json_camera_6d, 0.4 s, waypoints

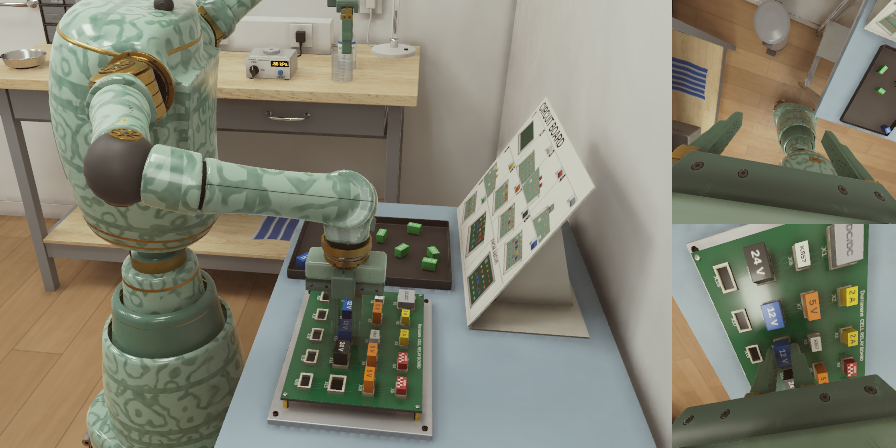R 15 152 968, 0 88 48, 99 7 -12, 19. L 26 -410 1457, 0 88 48, -4 48 -88, 110. Base. Camera 654, 0 -88 -48
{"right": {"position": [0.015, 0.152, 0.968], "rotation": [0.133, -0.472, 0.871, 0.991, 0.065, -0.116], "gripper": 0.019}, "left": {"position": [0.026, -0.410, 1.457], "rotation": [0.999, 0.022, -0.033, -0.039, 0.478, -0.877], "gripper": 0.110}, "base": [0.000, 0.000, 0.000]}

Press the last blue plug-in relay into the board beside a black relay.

{"right": {"position": [0.015, 0.150, 0.967], "rotation": [0.133, -0.472, 0.871, 0.991, 0.066, -0.116], "gripper": 0.034}, "left": {"position": [0.026, -0.410, 1.457], "rotation": [0.999, 0.022, -0.033, -0.039, 0.478, -0.878], "gripper": 0.110}, "base": [0.000, 0.000, 0.000]}
